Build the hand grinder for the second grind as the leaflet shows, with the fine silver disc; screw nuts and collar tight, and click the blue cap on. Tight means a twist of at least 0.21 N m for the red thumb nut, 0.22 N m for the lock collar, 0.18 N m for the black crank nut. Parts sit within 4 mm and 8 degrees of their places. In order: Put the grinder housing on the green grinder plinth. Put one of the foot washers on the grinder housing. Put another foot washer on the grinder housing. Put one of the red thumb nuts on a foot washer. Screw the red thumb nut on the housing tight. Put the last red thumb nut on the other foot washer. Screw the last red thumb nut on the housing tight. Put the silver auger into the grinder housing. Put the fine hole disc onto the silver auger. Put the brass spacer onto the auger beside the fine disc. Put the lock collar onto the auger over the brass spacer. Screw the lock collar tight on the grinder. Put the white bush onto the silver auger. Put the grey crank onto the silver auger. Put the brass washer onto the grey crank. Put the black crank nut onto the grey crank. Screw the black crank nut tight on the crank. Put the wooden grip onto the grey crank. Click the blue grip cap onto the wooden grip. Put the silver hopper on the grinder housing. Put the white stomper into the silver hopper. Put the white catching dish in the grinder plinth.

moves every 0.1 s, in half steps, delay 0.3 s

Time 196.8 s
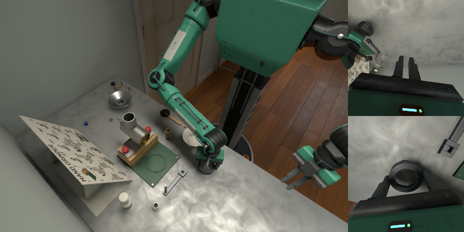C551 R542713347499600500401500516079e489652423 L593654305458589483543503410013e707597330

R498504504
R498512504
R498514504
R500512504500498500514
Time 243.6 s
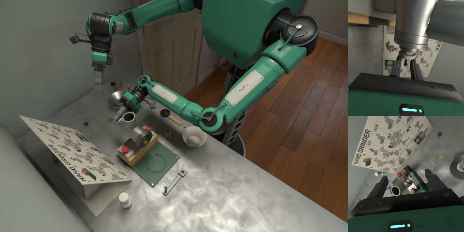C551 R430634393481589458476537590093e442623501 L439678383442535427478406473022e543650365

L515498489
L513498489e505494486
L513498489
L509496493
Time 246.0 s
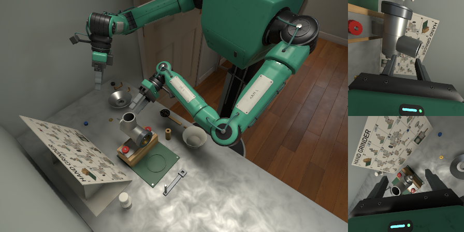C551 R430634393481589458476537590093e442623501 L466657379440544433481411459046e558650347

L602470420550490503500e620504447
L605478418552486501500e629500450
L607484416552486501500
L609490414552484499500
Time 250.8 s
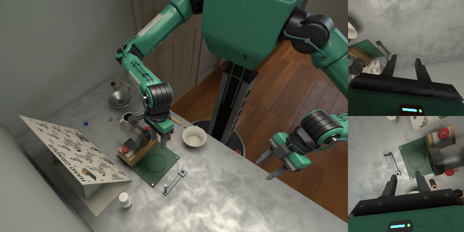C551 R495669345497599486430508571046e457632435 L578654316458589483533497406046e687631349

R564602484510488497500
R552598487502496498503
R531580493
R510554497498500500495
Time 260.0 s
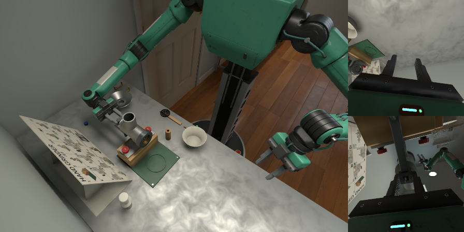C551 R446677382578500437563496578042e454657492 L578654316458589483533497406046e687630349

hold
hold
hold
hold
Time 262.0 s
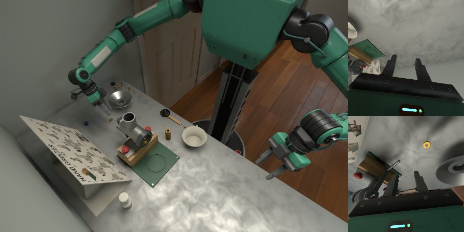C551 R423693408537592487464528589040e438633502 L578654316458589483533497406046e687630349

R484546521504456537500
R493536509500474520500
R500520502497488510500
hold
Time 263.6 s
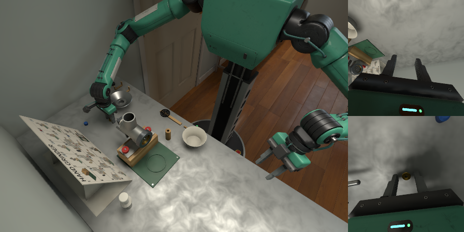C551 R418717415500600500422500563040e440637502 L578654316458589483533497406046e687630349

hold
hold
hold
hold
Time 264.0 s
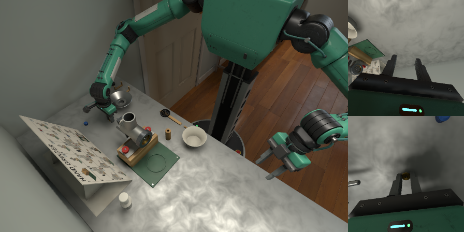C551 R418717415500600500422500563020e440637501 L578654316458589483533497406046e687631349

R500476502
R498452498498504498500
R496446480488522483500
R496456461477542464500
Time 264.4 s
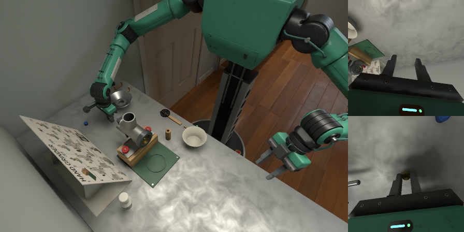C551 R418716415500600500422500562020e439636502 L578654316458589483533497406046e687631349

R491458445473552451500
R492456435475554445500
R496452435480556440500
R502450440484554436500
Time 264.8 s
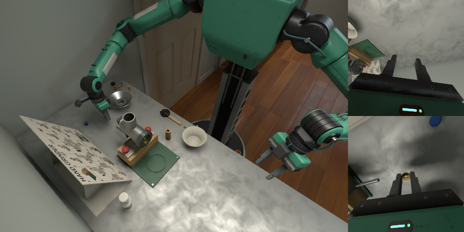C551 R416706407521597484444525579020e439636501 L578654316458589483533497406046e687630349

R513450451488548435500
R522450460493544431500
R531450473497540427500
R536450483499534424500
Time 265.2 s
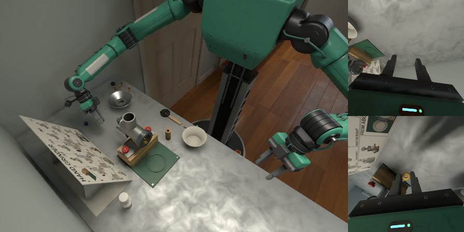C551 R417695393551576459496549587020e441640492 L578654316458589483533497406046e687630349

R543452494502528422500e518526496
R552454503504522420500
R557456510506516420500
R557462512507510424500
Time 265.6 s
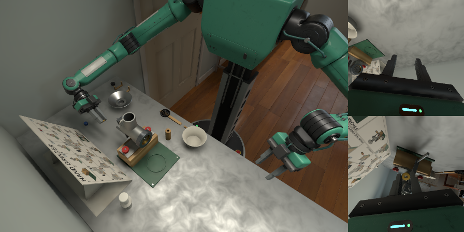C551 R424685389571541443544537582020e445646490 L578654316458589483533497406046e687630349

R546476503505504444500
R535490491501502470500
R521496492499500488500
R508498499
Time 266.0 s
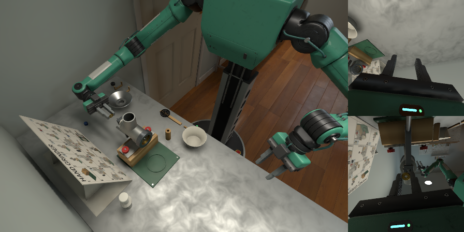C551 R434677390578504437563504578020e451654493 L578654316458589483533497406046e687630349

R502498502
hold
hold
R508500497
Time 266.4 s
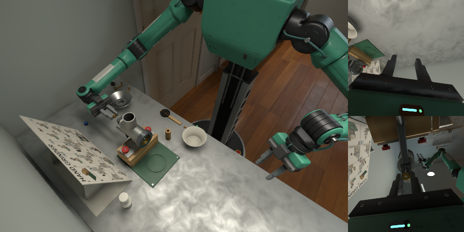C551 R437677389578500437563500578020e453655493 L578654316458589483533497406046e687630349

R515502491
R517502490
R515500491
R515500491
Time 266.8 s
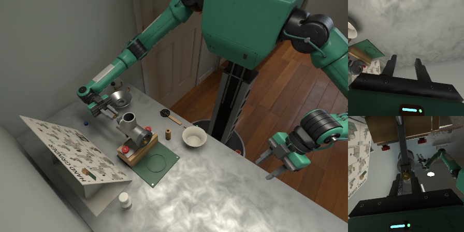C551 R438678388578500437563500578020e453656492 L578654316458589483533497406046e687630349

R515500493
R510500497
hold
hold
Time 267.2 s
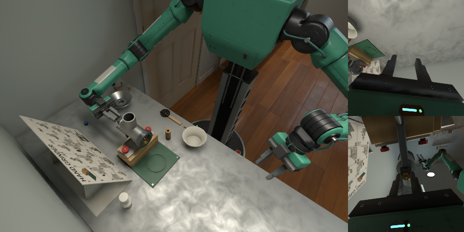C551 R441678385578500437563501578020e454657492 L578654316458589483533497406046e687630349

R506500499
R511498495
R513498493
R513498493500500500514
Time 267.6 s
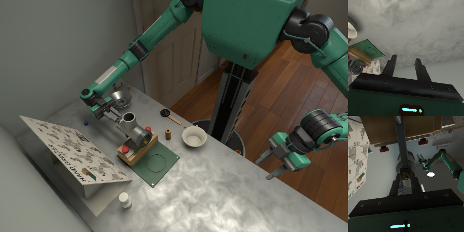C551 R442678385578500437563501578020e455657492 L578654316458589483533497406046e687630349

R508500497500500500512
hold
hold
hold
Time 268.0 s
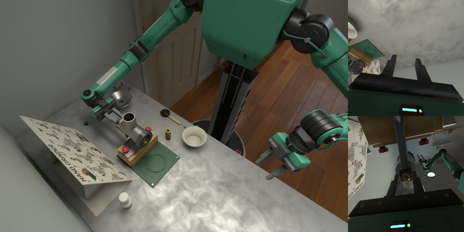C551 R444678384578500437563500578032e455658492 L578654316458589483533497406046e687630349

hold
R486496515
R471496527
R466492537
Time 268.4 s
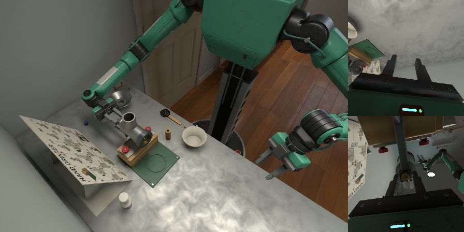C551 R444678384578500437563500578032e455658492 L578654316458589483533497406046e687630349

R476488542e486486523
R505476551
R535464558
R558454564
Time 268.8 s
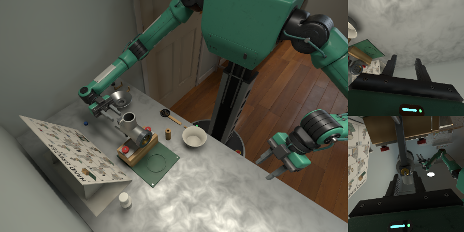C551 R438677390578500437563500578032e453656495 L578654316458589483533497406046e687630349

R568452563
R557460550
R541470536
R520484518
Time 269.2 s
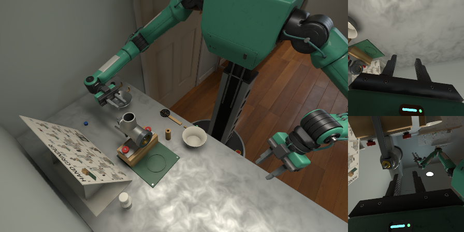C551 R448668403578500437563500578032e455654515 L578654316458589483533497406046e687630349

R507494507
hold
hold
B500501500
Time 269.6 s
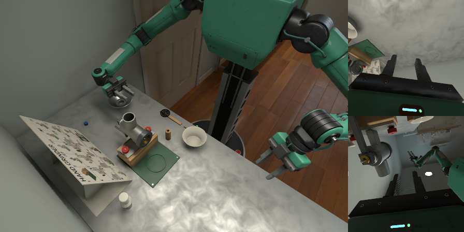C551 R454665407578500437563500578032e457652523 L578654316458589483533497406046e687631349

B500509500
B500523501
B500538500
B501549500
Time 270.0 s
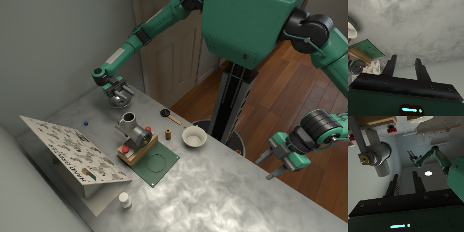C551 R454665407578499437563500578032e458652522 L578654316458589483533497406046e688631348

B501554500
B501553501
B500545501
B500533500
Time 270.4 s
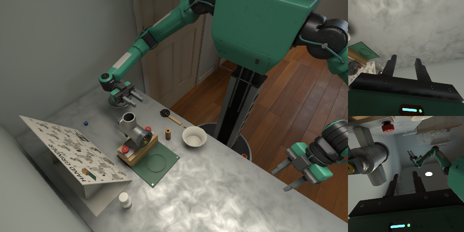C551 R470664394578500437563500578032e472652509 L594654302458589483533497406046e703630336

B500516500
hold
hold
hold
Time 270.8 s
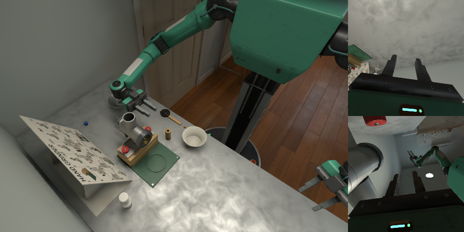C551 R482664384578500437563500578032e483652501 L606655293458589483533498406046e713631328

hold
hold
hold
hold
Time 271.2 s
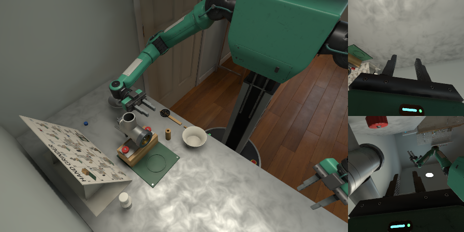C551 R480665385578499437563500578032e483652500 L604654294458589483533497406046e714631327

hold
R499504532
R498508564502500500500
R487516593512498505500
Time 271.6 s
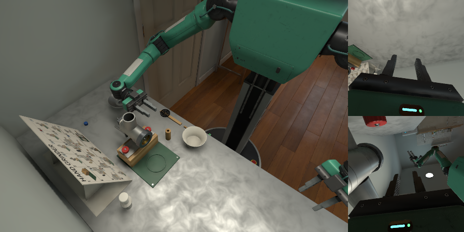C551 R481664385578500437563500578032e483652500 L605654294458589483533497406046e714631327

R477524610525496511503
R466530619541496516500
R460532621554496521500
R452532624562498526500
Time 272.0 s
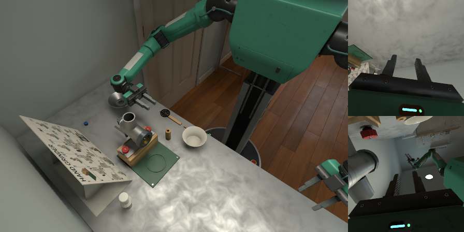C551 R478668403578509438562495578035e483643514 L605654294458589483533497406046e714631327

R445532627566500529503
R437532626567504531500
R432532622567510535500
R428534618567514539500
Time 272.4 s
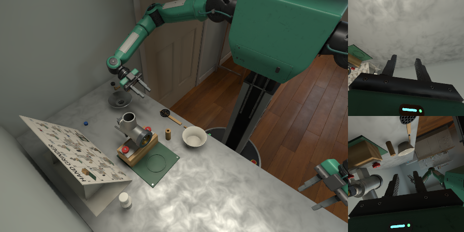C551 R467676429574547451564474572038e477616527 L605654294458589483533497406046e714631327

R423534613564516540504
R413532608562518544500
R405534605560520548500
R400534599555522552500
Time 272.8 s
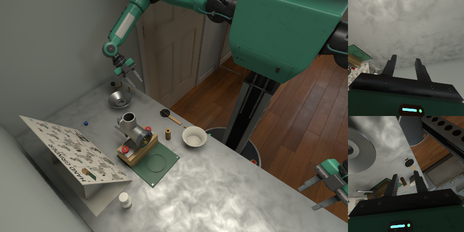C551 R451684454552582477579463549042e472589528 L605654294458589483533497406046e714631327

R396534594551524553500
R395532584543524550500
R401532569534520546505
R407538549521512530500
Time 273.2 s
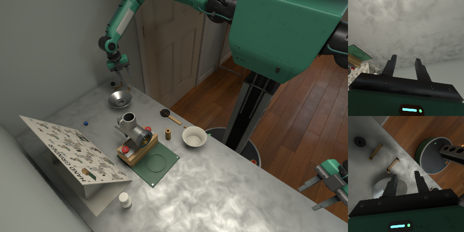C551 R429691476517598510596481522042e472584527 L605654294458589483533497406046e714631327

R423546531509504513496
R452548513
R480542500
R496526496
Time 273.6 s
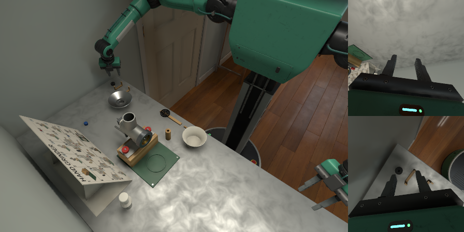C551 R409699487498597525599499510045e475607529 L605654294458589483533497406046e714631327

hold
hold
hold
hold
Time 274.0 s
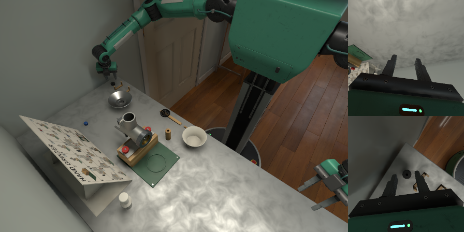C551 R406705487498597525599500511043e476615526 L605654294458589483533497406046e714631327

hold
R502514496
R501530494
R503538494
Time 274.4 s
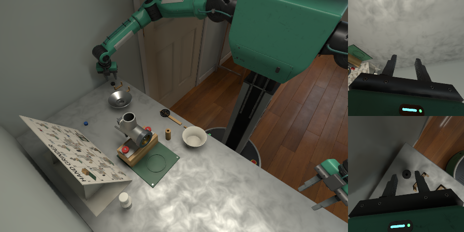C551 R406705487497597525599500511043e476615526 L605654294458589483533497406046e714631327

R502534496
R502530498
R502524498
R502514500
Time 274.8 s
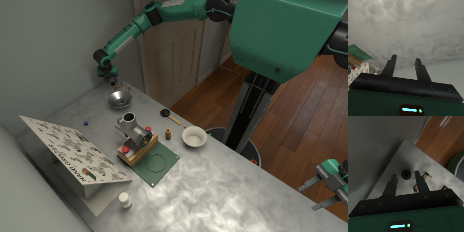C551 R406713486498597525599500511043e476622523 L605654294458589483533497406046e714631327

hold
R502498500
R502498500500500500460
R502498500500500500460
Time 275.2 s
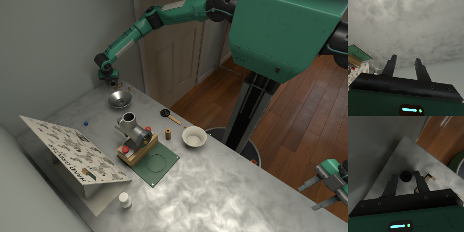C551 R406716486498597525599500511043e477625522 L605654294458589483533497406046e714631327

R502498500500500500464
hold
hold
hold
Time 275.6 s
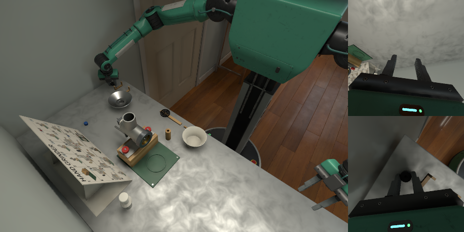C551 R406716486498597526599500511026e477625522 L605654294458589483533497406046e714631327

R502472502
R502446498500496502500
R505432474497478506500e490442521
R511432447493462507500
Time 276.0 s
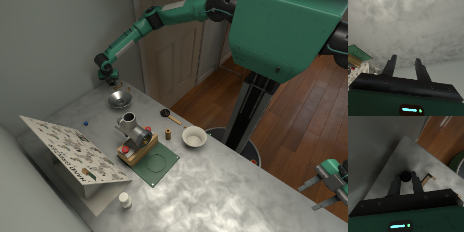C551 R406715486498597526599500511026e477624522 L605654294458589483533497406046e714631327

R516432417485460507500
R521438393476466504500
R526442380470472503500
R530446374466476503500
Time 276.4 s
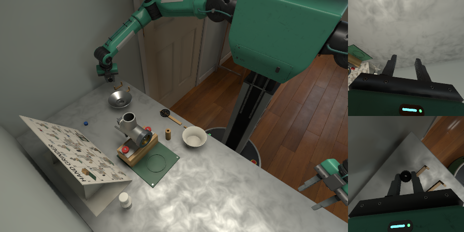C551 R408701475488597519594506532026e475612527 L605654294458589483533497406046e714631327

R531450372464478502500
R531454372464482500500
R531458372462484500500
R529462370462484500500
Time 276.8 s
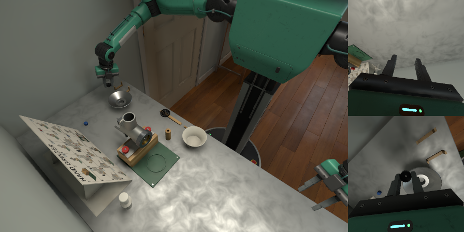C551 R413689448485599493587517547026e474611526 L605654294458589483533497406046e714631327

R527460372464484500500
R529456372468482501500
R530456374474482501500
R532458377480480502500
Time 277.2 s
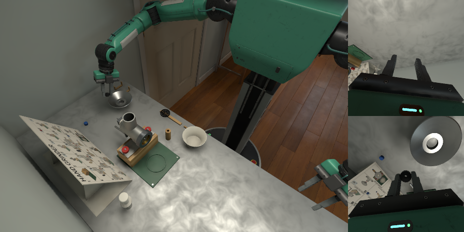C551 R420681420487593465581530551026e474623520 L605654294458589483533497406046e714631327

R534460379487476505500
R534458381493474509500
R532460383503472514500
R530462382510470517500
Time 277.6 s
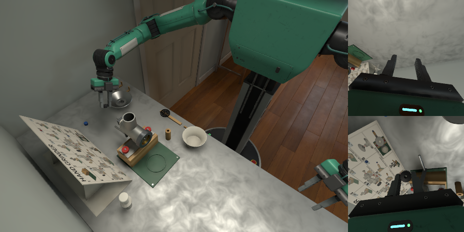C551 R426672393493586450571539558026e472635504 L605654294458589483533497406046e714631327

R528462382509476515500
R527462390503482510500
R523466414503486508500e489490408
R516474439505490509500
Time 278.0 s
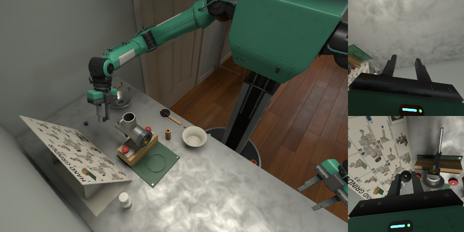C551 R432665370494588452555543571026e469638485 L605654294458589483533497406046e714631327

R507486471503494506500
hold
hold
hold
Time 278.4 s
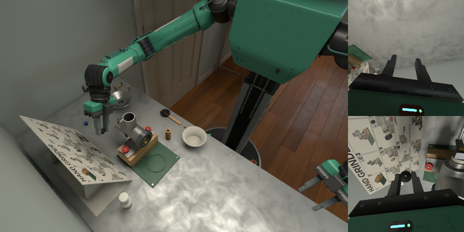C551 R436659353492589455545543578026e466637464 L605654294458589483533497406046e714631327

hold
hold
hold
hold
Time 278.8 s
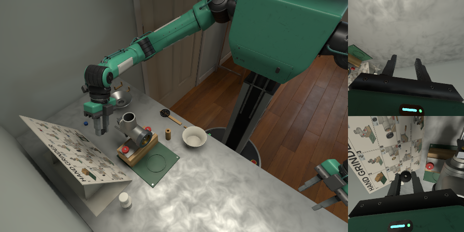C551 R436659353492589455545544578026e466637464 L605654294458589483533497406046e714631327

hold
R500500502 B500496500
B500485500
B500469500
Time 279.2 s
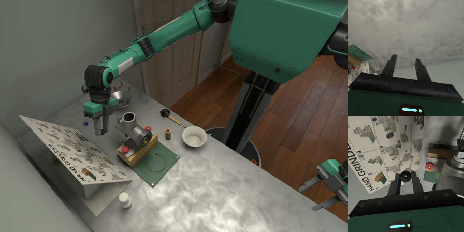C551 R436659353492589455545544578026e466637464 L605654294458589483533497406046e714631327

R493500509 B500455500
B500448500
B500447500
B500451500
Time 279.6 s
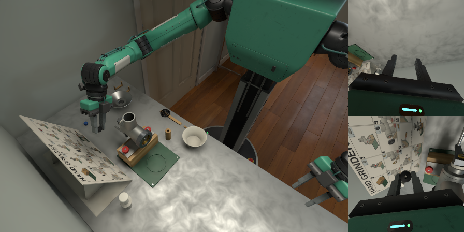C551 R427659359492589455545544578026e457637471 L597655300458589483533498406046e705631335

B500463501
B500478501
hold
hold
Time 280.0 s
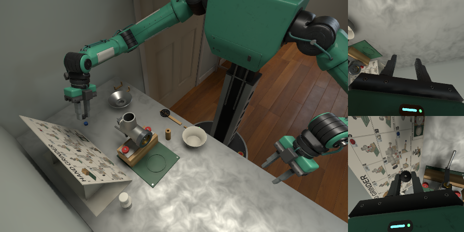C551 R409660374493589454545544578026e441637484 L579654315458589482533497406046e689631348

hold
hold
hold
hold
